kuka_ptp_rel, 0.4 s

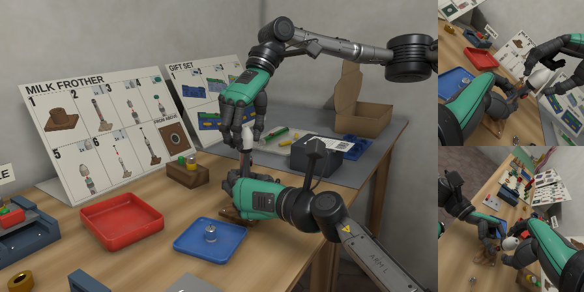R joints 79 24 -66 84 87 -70 -28, 530 31 168, 1 -1 -100, 16 99 -1, 43, tips 15 18 124, 24 76 125, 6 76 125, -10 40 66, -22 40 59. L joints 5 22 -33 112 -44 -29 145, 528 36 88, 63 -76 -17, -77 -64 -1, 16, tips 15 -32 124, 24 -63 125, 7 -63 125, -10 -43 56, -22 -42 51. Torso joints 239. Base. Camera 196 570 383, 56 -75 -34, -81 -59 -2

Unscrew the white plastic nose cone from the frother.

R: PTP_REL {A1 0.69, A2 2.38, A3 -4.24, A4 12.89, A5 -26.17, A6 -0.77, A7 50.08}
R: GRIP(42.9)
R: SET_little({little_x 0.4, little_y -1.0, little_z 0.5})
L: GRIP(1.1)
